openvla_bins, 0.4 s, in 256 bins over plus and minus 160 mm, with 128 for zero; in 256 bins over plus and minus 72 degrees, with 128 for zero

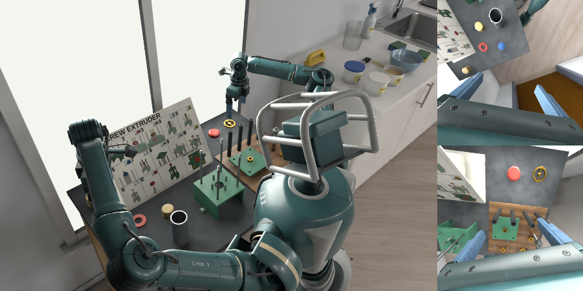R 73 -155 1437, -2 73 68, 50 -58 64, 110. L -290 124 899, -3 73 69, 7 69 -72, 110. Base. Camera 1090, 2 -73 -68

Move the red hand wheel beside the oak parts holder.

128 128 128 128 128 128 255 128 128 128 128 128 128 255 144 117 128
